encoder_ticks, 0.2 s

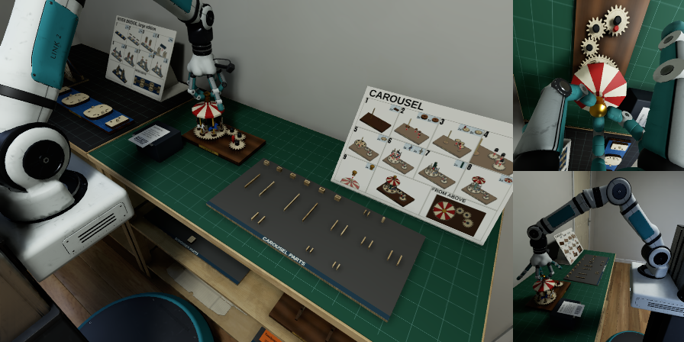R joints -13 33 90 0 57 -125, 634 136 164, 0 0 -100, -75 67 0, 23, tips 0 -19 133, 112 -36 129, 11 15 133, -12 16 133, -111 -36 131. Torso joints 684. Base. Camera -31 -570 644, 61 45 -65, 60 -80 1
1899,2428,3068,2051,2693,622,23,0,-19,133,112,-36,129,11,15,133,-12,16,133,-111,-36,131,684,0,0,2048

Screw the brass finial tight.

1899,2428,3068,2050,2693,668,6,0,-12,126,106,-35,135,7,10,127,-7,10,127,-107,-34,135,684,0,0,2048
